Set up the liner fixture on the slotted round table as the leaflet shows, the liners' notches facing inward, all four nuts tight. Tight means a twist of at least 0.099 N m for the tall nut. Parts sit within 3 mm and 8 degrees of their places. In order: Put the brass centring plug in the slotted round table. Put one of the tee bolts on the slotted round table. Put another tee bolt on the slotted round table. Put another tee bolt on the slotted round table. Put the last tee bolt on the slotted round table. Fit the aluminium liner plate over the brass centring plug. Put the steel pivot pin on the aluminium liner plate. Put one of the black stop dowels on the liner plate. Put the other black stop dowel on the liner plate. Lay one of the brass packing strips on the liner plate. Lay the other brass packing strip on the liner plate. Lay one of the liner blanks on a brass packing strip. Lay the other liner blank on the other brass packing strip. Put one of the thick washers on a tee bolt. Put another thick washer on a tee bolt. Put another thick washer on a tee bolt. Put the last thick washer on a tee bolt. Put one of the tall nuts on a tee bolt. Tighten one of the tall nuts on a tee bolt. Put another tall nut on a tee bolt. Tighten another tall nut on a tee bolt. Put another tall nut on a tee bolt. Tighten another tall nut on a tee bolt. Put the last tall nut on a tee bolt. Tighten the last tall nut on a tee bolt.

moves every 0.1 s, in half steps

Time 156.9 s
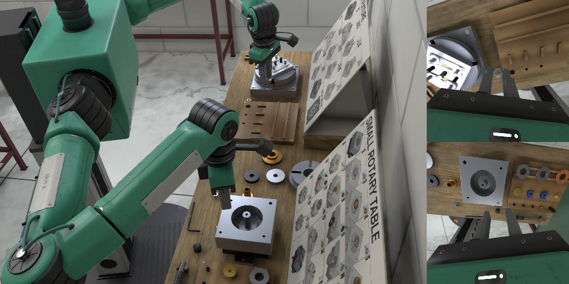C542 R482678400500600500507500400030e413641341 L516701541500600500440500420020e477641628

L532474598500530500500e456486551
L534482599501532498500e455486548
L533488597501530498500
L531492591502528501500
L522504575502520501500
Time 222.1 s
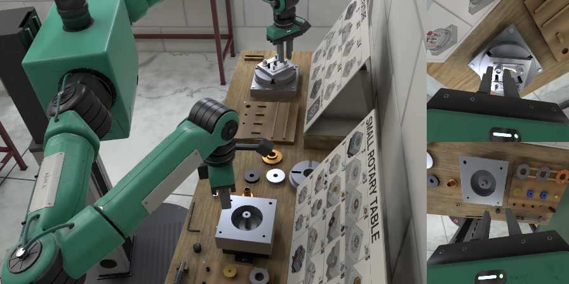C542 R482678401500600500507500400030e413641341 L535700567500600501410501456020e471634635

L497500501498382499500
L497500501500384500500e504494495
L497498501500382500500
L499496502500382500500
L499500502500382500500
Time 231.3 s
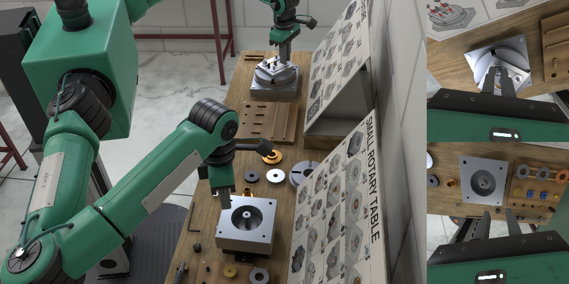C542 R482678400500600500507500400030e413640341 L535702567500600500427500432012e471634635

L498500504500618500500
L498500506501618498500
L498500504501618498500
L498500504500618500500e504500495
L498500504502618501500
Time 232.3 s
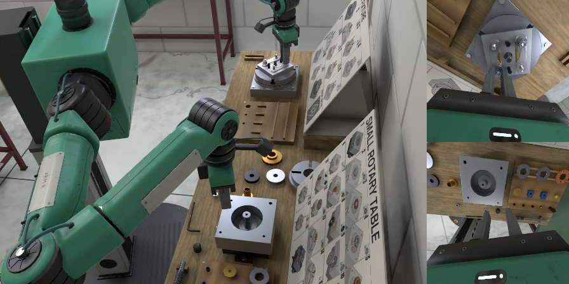C542 R482678401500600500507500400030e413641341 L534702567500600499487501599012e471635635

L499500502501618498500
L499500502501610498500
L499500502500570500500
Le504496495
hold
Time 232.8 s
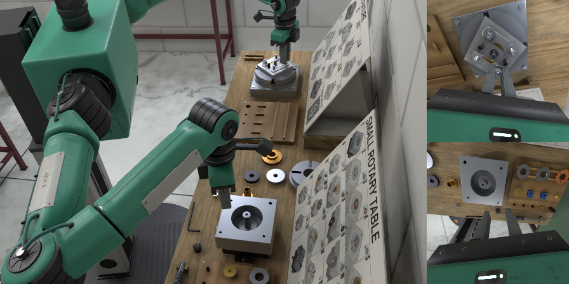C542 R482678401500600500507500400030e413640341 L535702567499600500557501582012e471636635

hold
L499494502501500498514
L499488502500492500508
L499488502498452499500
L497494501500408500500
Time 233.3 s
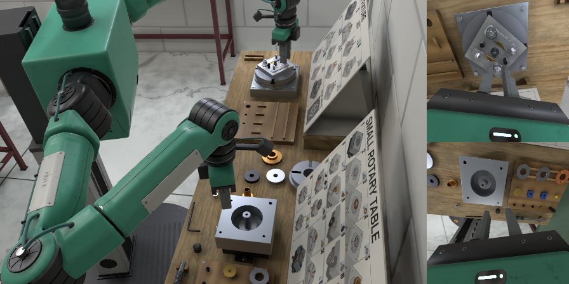C542 R482678401500600500507500400030e413640341 L535701567499600500552501585020e471636635

L496498500500386500500e501492498
L498498499500384500500
L498496499500382500500
L497498501500382500500
L498498504500382500500
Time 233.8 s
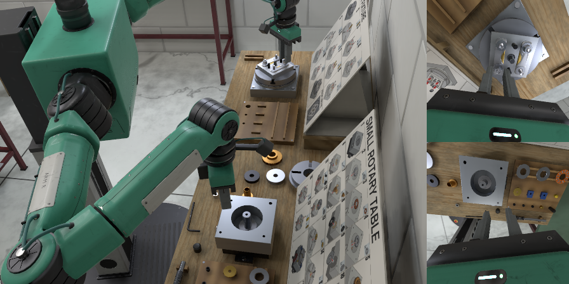C542 R482678401500600500507500400030e413641341 L535700567500600500443500582020e471635635

L498498504500382500500e501492498
L499498502501384498500
L498498499501384498500
L497498501500382500500
L497498503500382500500
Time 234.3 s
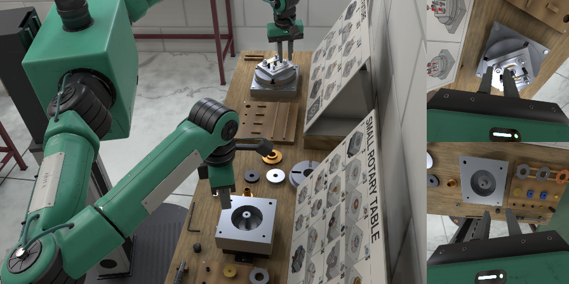C542 R482678401500600500507500400030e413641341 L535700567500600500401500487020e471634635

L497498503500384500500e500496500
L497498501498384499500
L497498501501382498500e501492498
L497500501500382500500
L498500499500382500500
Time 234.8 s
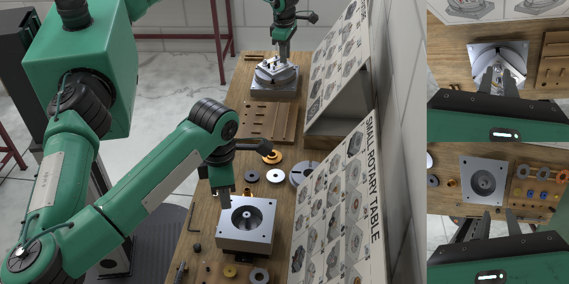C542 R482678401500600500507500400030e413640341 L535700567500600500465500406020e471632635

L497500501500382500500e505492493
L497500501500382500500
L497498501500382500500
L497498503500382500500
L498498504500384500500e501494498
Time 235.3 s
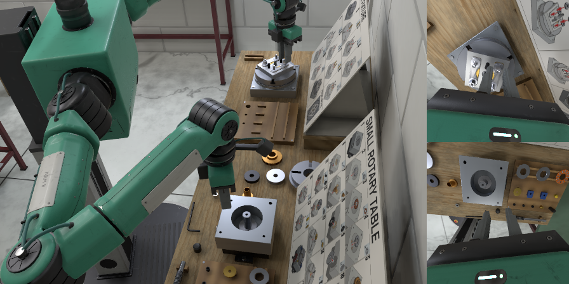C542 R482678401500600500507500400030e413640341 L534700567500600500559500419020e471631634

L499498502500382500500
L497500501500390500500
L498504499500432500500
L497508501500476500480
L499506502
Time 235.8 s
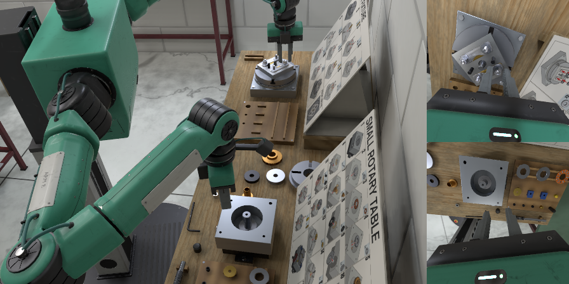C542 R482678401500600500507500400030e413640341 L535701567500600500600500491019e471631634

L499502502500500500500
hold
hold
hold
L497502501500548500500
L497502501500596500500e504500495
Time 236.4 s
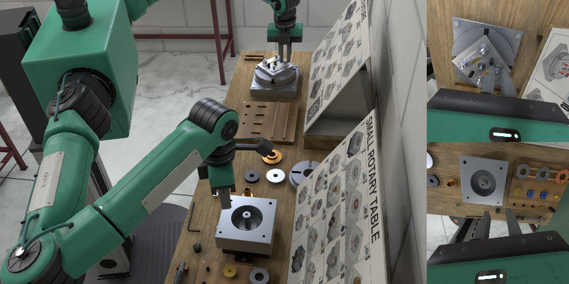C542 R482678401500600500507500400030e413640341 L535702567499600500595501468012e471631634

L497502501500616500500
L497502501500618500500
L497502501500620500500
L497502501500620500500
L497502503500620500500e499506502
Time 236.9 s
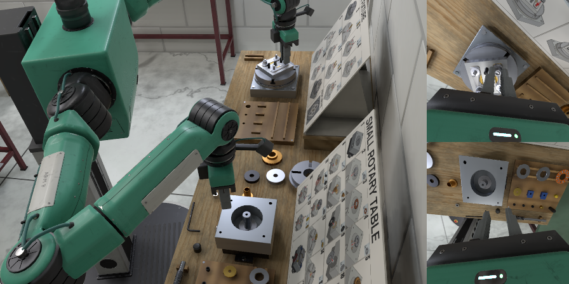C542 R482678401500600500507500400030e413640341 L535702567500600501516501401012e472632634

L497502503500620500500
L497502503499618502500
L497502503499618502500e500502500
L497502503500618500500
L497502503500618500500
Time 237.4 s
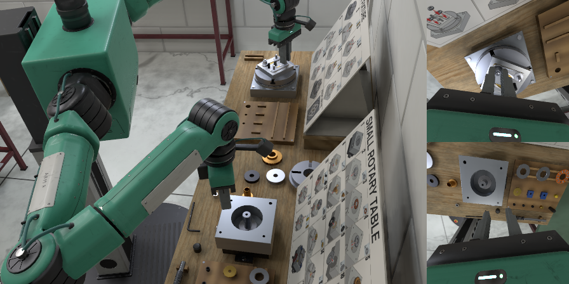C542 R482678400500600500507500400030e413641341 L535702567501600500420501440012e471633634

L498502504500620500500
L498502504500618500500e503506497
L498502504500618500500
L498502504502620501500
L498502504503620499500e504500495
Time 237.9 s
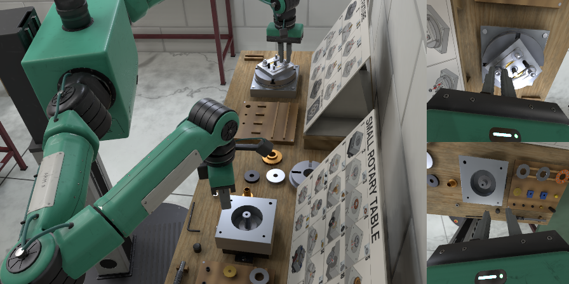C542 R482678401500600500507500400030e413640341 L535702567500600500410500543012e471635635

L498502504501618498500
L500502504500618500500
L501502503500618500500
L499502502500618500500e504500495
L499502502501618498500
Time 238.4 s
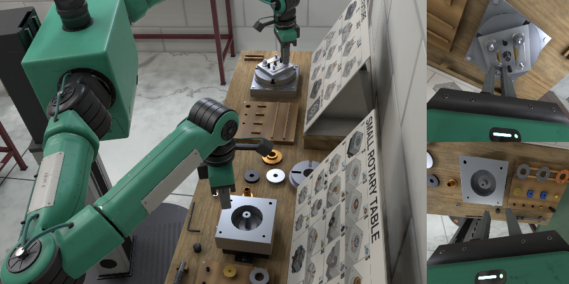C542 R482678401500600500507500400030e413641341 L535702567499600499497501600012e471635635

L499504502501620498500
L499504502500612500500
L499504502500570500500
hold
hold
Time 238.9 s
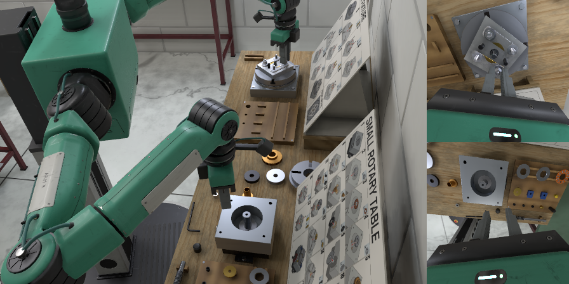C542 R482678401500600500507500400030e413641341 L535702567499600500557500582012e471636635

hold
L499496502500502500514
L499490502500494500508
L499488502499452497500e501488498
L497492503501408498500
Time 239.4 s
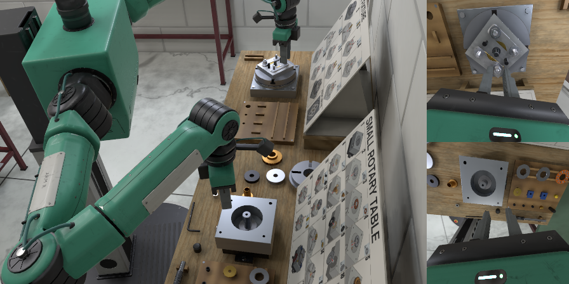C542 R482678401500600500507500400030e413641341 L535700567500600500536500593020e471635635

L497496503500386500500
L497500501500382500500
L500500500498382499500e500498500
L498498499498382499500
L497496501500382500500
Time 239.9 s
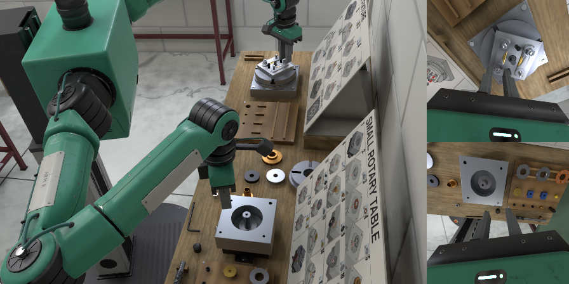C542 R482678401500600500507500400030e413640341 L535700567500600499443501582020e471634635

L497498503500382500500e501494498
L497498501500384500500
L497498501500382500500
L497498501500382500500
L497500503500382500500e501492498
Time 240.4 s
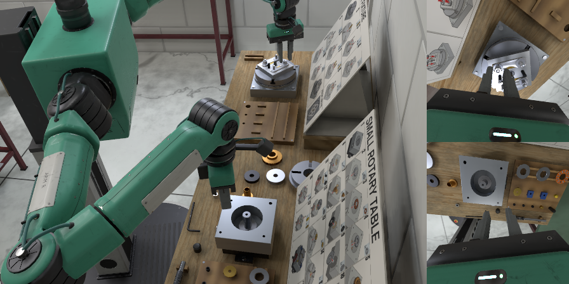C542 R482678401500600500507500400030e413640341 L535700567500600500403500476020e471633635

L499498502500384500500
L499498502501384498500
L497498501501382498500
L497498501500382500500e501494498
L497498501500384500500
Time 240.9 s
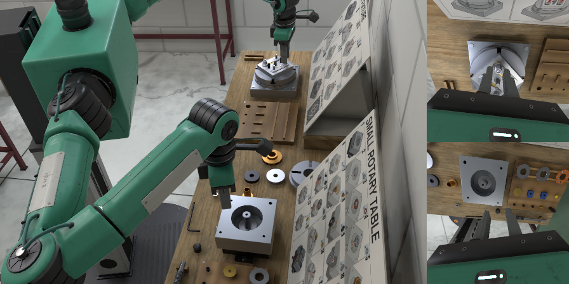C542 R482678401500600500507500400030e413640341 L535700567500600500466500406020e471632634

L499498502500382500500
L497500503500382500500
L497500503500382500500e501492498
L497498501500382500500
L500498500500382500500
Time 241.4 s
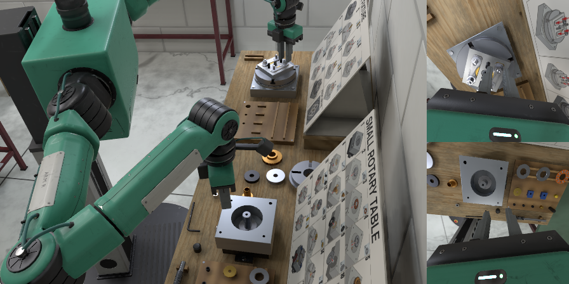C542 R482678401500600500507500400030e413640341 L535700568499600500575500434020e471630634

L500500500500382500500
L498500499500390500500e505494493
L497506501500430500500
L497510501500476500480
L497508501
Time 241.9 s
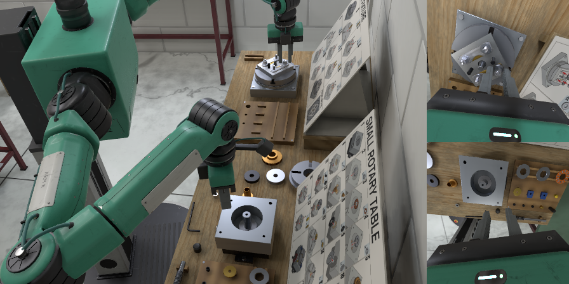C542 R482678401500600500507500400030e413640341 L535702567499600500600501491013e471630634

hold
hold
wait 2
L497500501501548498500
L497500501501596498500
L497502501500616500500e503506497
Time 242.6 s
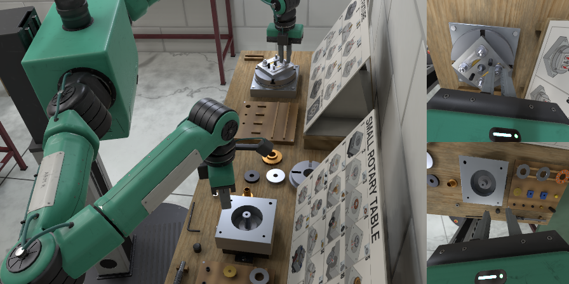C542 R482678401500600500507500400030e413640341 L535702567500600501591500458012e472631634

L497502501500618500500
L497502501500618500500
L497502501500618500500
L497502501499618502500e500502500
L497500501499618502500
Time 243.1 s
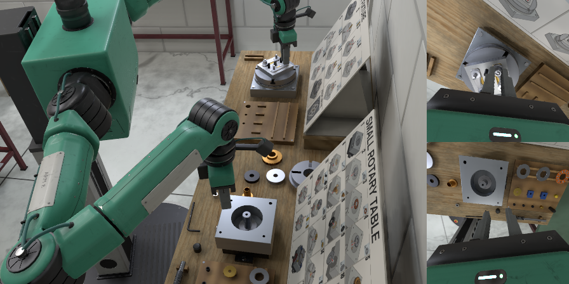C542 R482678401500600500507500400030e413640341 L535702567500600501505501400012e472632634

L497500501500618500500
L497500501498616499500
L497500503498618499500e499506502
L497500501500618500500
L497500501500618500500
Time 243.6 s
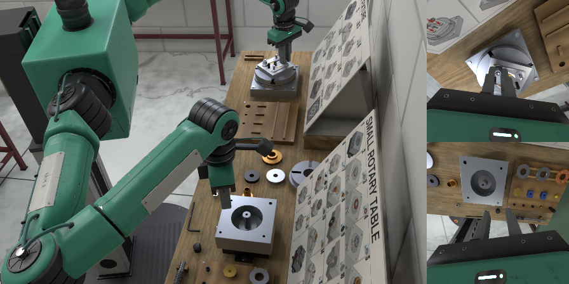C542 R482678401500600500507500400030e413640341 L535702567501600500414501449012e471633634

L497500503499618502500e503506497
L497500503499618502500
L497500503500618500500
L497500501500618500500e504500495
L499500502500618500500
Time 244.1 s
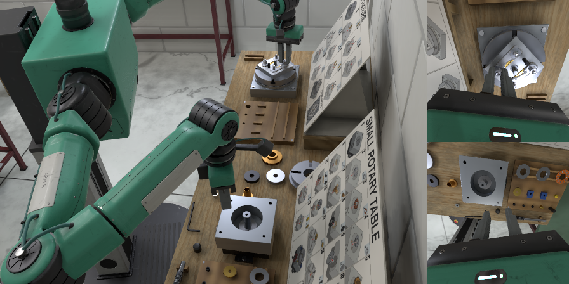C542 R482678401500600500507500400030e413640341 L535702567501600499410501544012e471634635

L499500502502618501500
L497500501500616500500
L497500501500616500500
L497500503500618500500e500502500
L498502504500618500500
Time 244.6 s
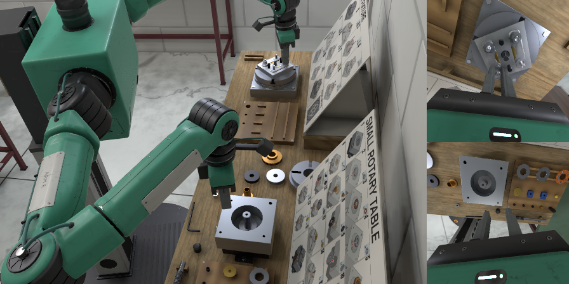C542 R482678401500600500507500400030e413641341 L535702567500600500497500600012e471635635

L499502502500610500500
L499500502500570500500
hold
L499500502501504498500
hold
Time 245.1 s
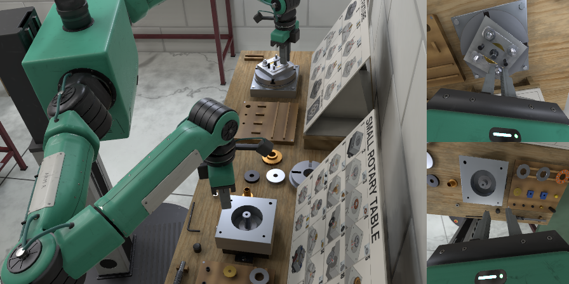C542 R482678401500600500507500400030e413641341 L535702567499600500557501582012e471636635

hold
L499492502500500500515
L499486502500492500508
L499488502500450500500e501488498
L497494501500406500500e501488498
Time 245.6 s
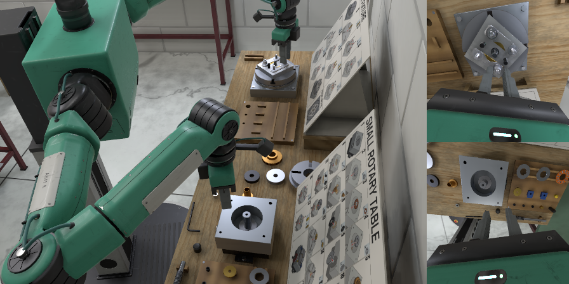C542 R482678401500600500507500400030e413641341 L535701567499600500544500590020e471635635

L497496501500388500500
L497498501500384500500
L497498501500382500500
L497498503500382500500e501492498
L498498504501382498500
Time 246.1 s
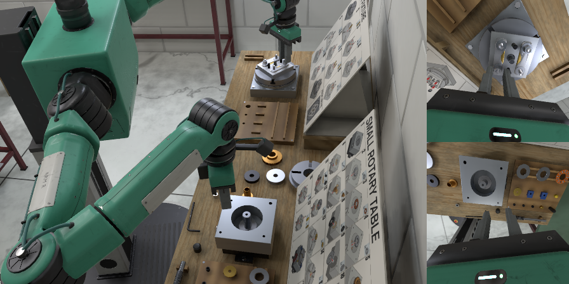C542 R482678401500600500507500400030e413640341 L535701567500600500442500582020e471633635

L499498502501382498500
L498500499500382500500
L498498499498384499500e504498495
L497498501498382499500
L497498503500382500500
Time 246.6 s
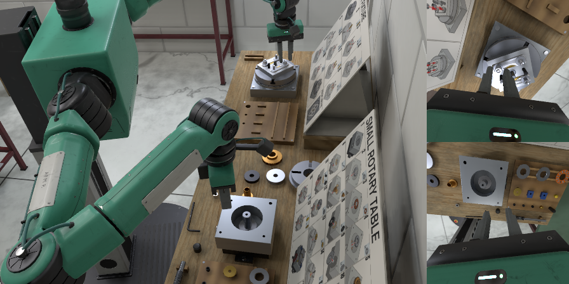C542 R482678401500600500507500400030e413640341 L535700567500600500400500498020e471633635

L497500501500384500500e505494493
L500498500500382500500
L499496502500382500500
L497496501500382500500e501494498
L497498503501384498500
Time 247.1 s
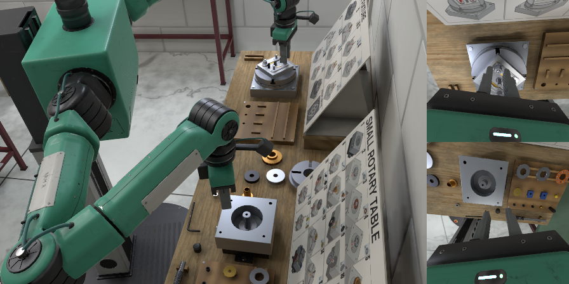C542 R482678401500600500507500400030e413640341 L535700567500600500466500406020e471631634

L497498503500382500500
L497500503500382500500e505494493
L497500501500382500500
L498498499500384500500
L497496501500384500500e502490496
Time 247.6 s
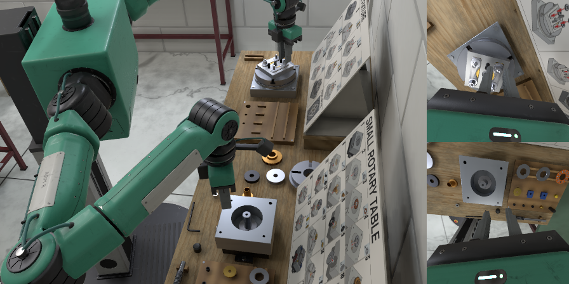C542 R482678401500600500507500400030e413640341 L535700567500600500559500419020e471630634

L497498501500382500500
L498500499500390500500
L497508501500430500500
L497512501500474500480
L497510501
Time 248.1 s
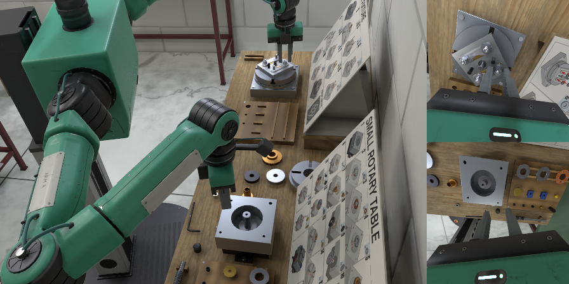C542 R482678401500600500507500400030e413640341 L535701567500600500600500492020e471629634

L499504502
hold
hold
hold
L499504502500550500500
L499504502500600500500
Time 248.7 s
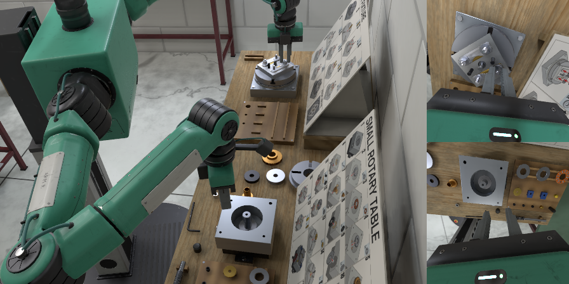C542 R482678401500600500507500400030e413640341 L535702567499600500598501479012e472629634

L499504502500618500500e503506497
L499504502500620500500
L498504504500620500500
L498504504498622499500e499506502
L497504503498622499500
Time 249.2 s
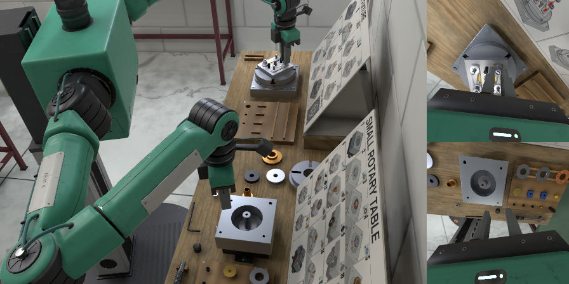C542 R482678400500600500507500400030e413640341 L535702567500600500526500403012e471631634

L497504503501620498500
L497504503500620500500
L498504504500620500500e503506497
L498504504500622500500
L498504504500622500500
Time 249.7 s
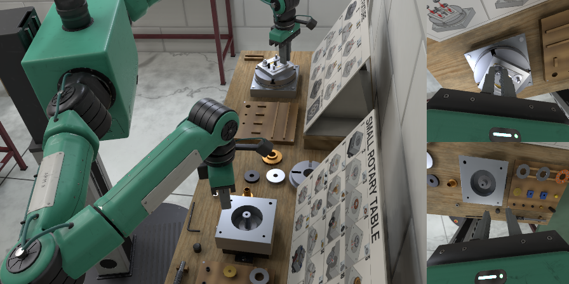C542 R482678400500600500507500400030e413640341 L535702567500600500426500433012e471632634

L498504504500620500500
L498504504500622500500e499506502
L498504506500622500500
L498506506500622500500
L498506506500620500500e503506497
